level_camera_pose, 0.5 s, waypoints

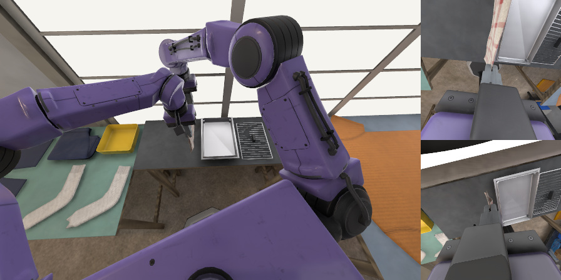R -90 441 483, 14 99 0, 99 -14 3, 3. L -85 440 315, 13 99 1, 99 -13 3, 3. Camera 614, 0 84 54, 100 0 0
R478610371514599500599486503003 L479610329513599501599487503003

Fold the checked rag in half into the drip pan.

R478610371514599500599486503004 L479610329513599501599487503004
